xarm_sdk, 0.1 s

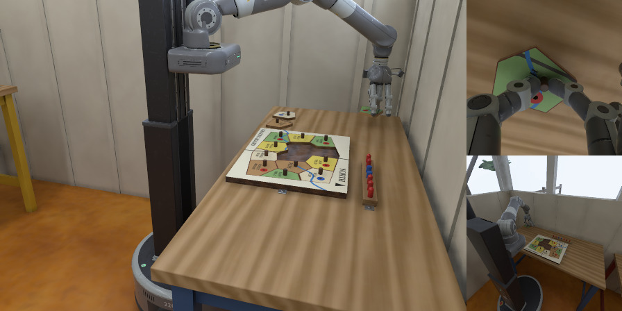R 708 336 83, 1 0 -100, 24 -97 0, 7, tips 0 -16 176, 30 98 175, 0 14 178, -30 101 173. Base. Camera 586 -1352 517, -27 88 -39, 96 29 1
arm.set_servo_cartesian([707.9, 335.9, 83.0, 180.0, -0.5, 13.7])
arm.set_gripper_position(40)
arm.move_thumb(0.0, -16.4, 175.7)
arm.move_index(30.3, 98.5, 175.3)
arm.move_middle(0.0, 14.0, 178.2)
arm.move_ring(-30.3, 101.2, 173.3)
base.move(0.0, 0.0, 0.0)

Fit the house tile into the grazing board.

arm.set_servo_cartesian([690.0, 297.9, 93.9, 179.6, 0.1, 20.5])
arm.set_gripper_position(0)
arm.move_thumb(0.0, -5.4, 171.2)
arm.move_index(30.3, 97.7, 175.7)
arm.move_middle(0.0, -3.7, 170.6)
arm.move_ring(-30.3, 95.9, 176.2)
